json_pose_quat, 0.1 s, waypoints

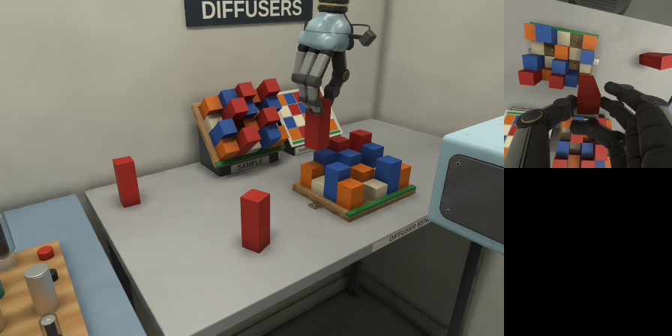R 612 -54 1098, 7 6 -100, -11 99 5, 35, tips 0 -29 175, 30 37 178, 0 29 179, -30 -17 149. Base. Camera 22 512 1286, 77 -50 -40, -55 -83 -2
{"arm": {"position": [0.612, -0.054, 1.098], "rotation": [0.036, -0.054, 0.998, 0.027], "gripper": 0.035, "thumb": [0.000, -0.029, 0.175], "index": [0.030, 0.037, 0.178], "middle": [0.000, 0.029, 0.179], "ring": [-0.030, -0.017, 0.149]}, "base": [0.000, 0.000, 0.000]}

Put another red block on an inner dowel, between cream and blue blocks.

{"arm": {"position": [0.593, -0.092, 1.112], "rotation": [0.035, -0.012, 0.999, 0.023], "gripper": 0.020, "thumb": [0.000, -0.019, 0.172], "index": [0.030, 0.036, 0.178], "middle": [0.000, 0.015, 0.175], "ring": [-0.030, -0.018, 0.149]}, "base": [0.000, 0.000, 0.001]}
